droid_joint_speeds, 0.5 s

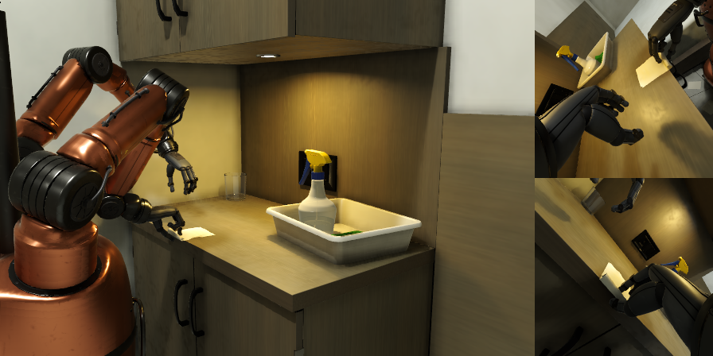R joints -33 67 21 125 -127 86 154, 387 128 7, 45 0 -89, 89 0 45, 5, tips 13 26 104, 14 50 106, 5 37 62, -8 34 56. L joints 1 33 -31 93 -138 -61 59, 480 283 93, 0 0 -100, -34 94 0, 45, tips 13 -10 104, 18 -68 105, 4 -68 105, -10 -68 102. Torso joints 133. Camera -165 -1016 381, 59 79 -17, 80 -60 -1

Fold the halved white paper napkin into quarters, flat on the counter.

[0.04, -0.08, 0.05, 0.00, 0.06, -0.10, -0.08, 1.00, 0.000, 0.018, 0.000, -0.001, 0.000, 0.000, 0.001, 0.000, -0.001, -0.001, 0.000, -0.001, 0.00, 0.00, 0.00, 0.00, 0.00, 0.00, 0.00, 0.44, 0.000, 0.000, 0.000, 0.000, 0.000, 0.000, 0.000, 0.000, 0.000, 0.000, 0.000, 0.000, 0.000]
